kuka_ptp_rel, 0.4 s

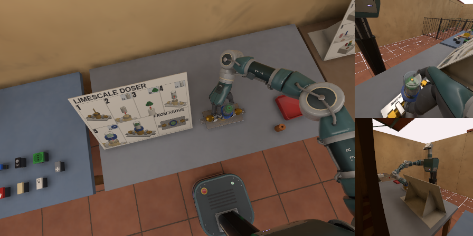R joints 88 6 -124 42 -26 96 98, 513 -14 75, -49 -25 -84, -46 89 1, 53, tips 15 11 125, 24 79 126, 6 80 126, -10 40 67, -21 39 59. Torso joints 712. Base. Camera 329 243 832, 27 -6 -96, -25 -97 -1

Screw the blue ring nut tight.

PTP_REL {A1 0.24, A2 0.42, A3 0.04, A4 0.84, A5 0.07, A6 -0.77, A7 0.44}
GRIP(35.3)
SET_thumb({thumb_x 1.9, thumb_y 30.3, thumb_z -7.6})
SET_index({index_x -1.4, index_y -10.2, index_z -2.1})
SET_middle({middle_x -0.4, middle_y -16.0, middle_z -4.2})
SET_ring({ring_x 0.1, ring_y 0.3, ring_z -4.6})
SET_little({little_x -0.3, little_y 0.0, little_z -3.1})
